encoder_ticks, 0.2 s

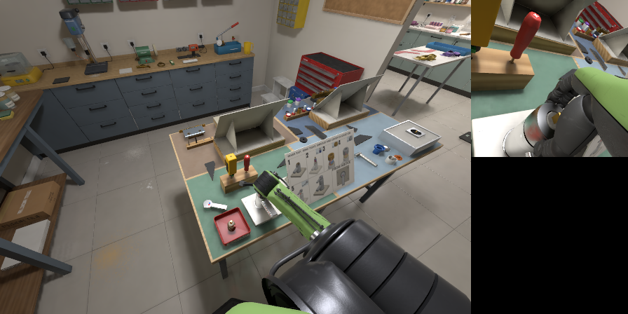R joints -7 33 111 -83 61, 420 -388 137, -1 -1 -100, 63 -78 0, 48, tips 14 16 124, 24 79 125, 6 79 125, -10 43 56. Torso joints 888. Base. Head -33 46. Camera 117 -44 805, 58 -38 -72, -55 -84 0
1968,2421,3310,1099,2742,48,14,16,124,24,79,125,6,79,125,-10,43,56,888,0,0,2048,1669,2570

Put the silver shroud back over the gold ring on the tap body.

1965,2416,3292,1126,2730,33,17,57,110,22,57,121,6,57,119,-10,43,56,888,0,0,2048,1671,2570
